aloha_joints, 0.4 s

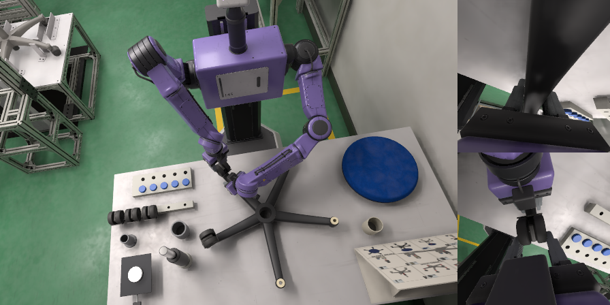R joints 156 8 22 133 -23 -36 19, 358 -147 141, 0 0 -100, 59 -80 0, 50. L joints 68 6 90 71 -49 -90 -57, 400 -115 29, -46 -34 -82, 60 -80 0, 36. Torso joints 656. Base. Camera 862 -68 1211, -45 -3 -89, 13 99 -9
[1.187, 0.102, 1.575, 1.243, -0.857, -1.565, -0.998, 0.38, 2.726, 0.142, 0.389, 2.328, -0.402, -0.620, 0.327, 0.53, 0.656, 0.000, 0.000, 0.000]

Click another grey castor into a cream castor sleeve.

[1.189, 0.101, 1.572, 1.240, -0.864, -1.566, -1.006, 0.68, 2.728, 0.140, 0.391, 2.329, -0.398, -0.627, 0.330, 0.42, 0.656, 0.000, 0.000, 0.000]
